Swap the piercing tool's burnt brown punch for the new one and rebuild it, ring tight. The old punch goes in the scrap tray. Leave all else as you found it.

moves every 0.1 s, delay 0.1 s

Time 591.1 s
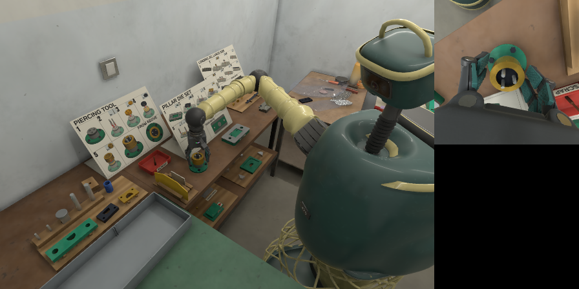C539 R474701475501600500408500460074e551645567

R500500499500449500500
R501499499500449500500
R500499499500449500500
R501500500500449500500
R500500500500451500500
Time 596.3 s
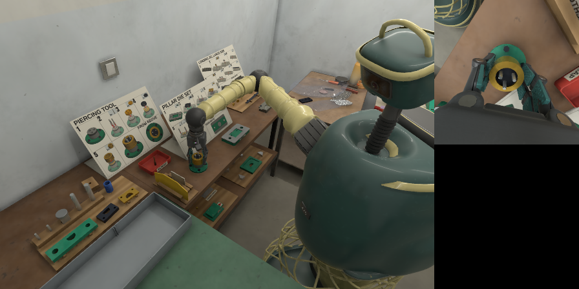C539 R474702475500600500404500527054e552645567

R501501500500538499500
R501500500500537499500
R501500500500537499500
R501500500500538499500
R501500500500538499500
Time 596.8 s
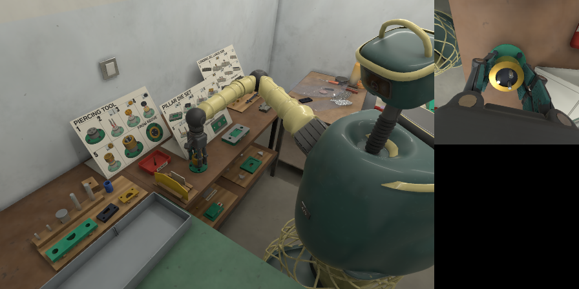C539 R474702475500600500443500582054e551645567

R501500500500537499500
R501500500500538499500
R502500499500538500500
R502500499500537500500
R502500499500537500500
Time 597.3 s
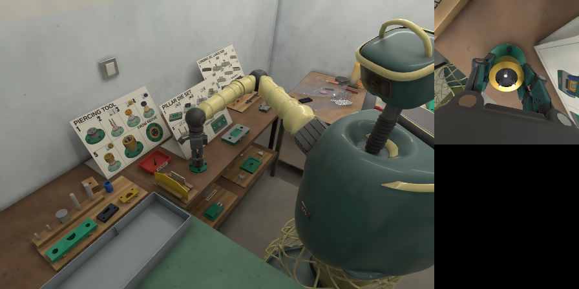C539 R474702475500600500510500600054e551644567

R501500499499535499500
R502500499499532499500
R502500499500526500500
R501500498500522500500
R501500499500517500500
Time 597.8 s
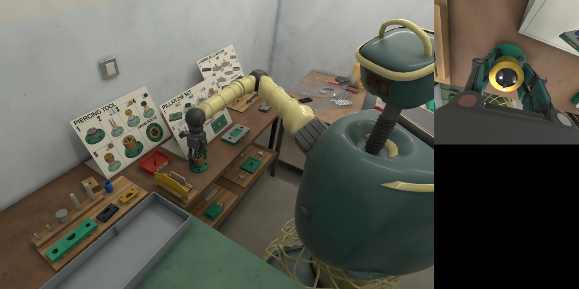C539 R474702475500600500559500581054e551644567

R501500499500512500500
R501500499500506500500
hold
hold
R501500499500504500500
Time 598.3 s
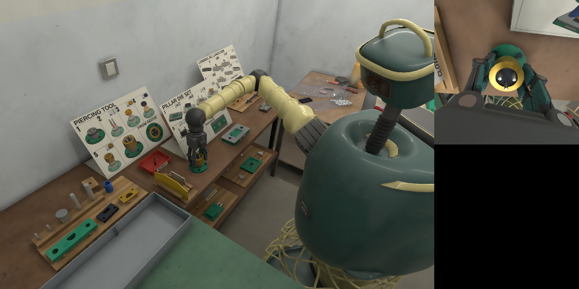C539 R474702475500600500573500569054e551644567

R501500499500507500500
R501500499499511500500
R501500499499514500500
R501500499500516500500
R501500499500518500500
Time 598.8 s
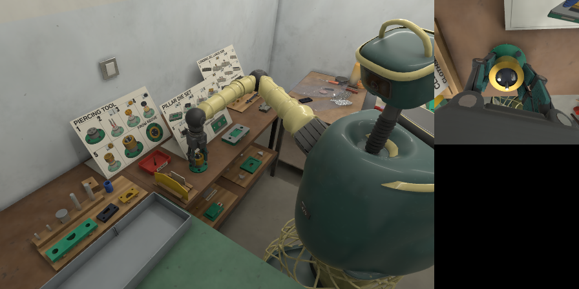C539 R474702475500600500584500554054e551644567

R501500499500518500500
R501500499500518500500
R501500499500518500500
R501500499500518500500
R501500499500518500500
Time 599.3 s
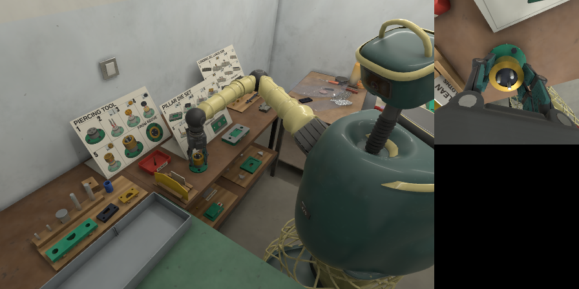C539 R474702475500600500597500524054e551644567

R501500499500518500500
R501500499500518500500
R501500499500518500500
R501500499500518500500
R501500499500518500500
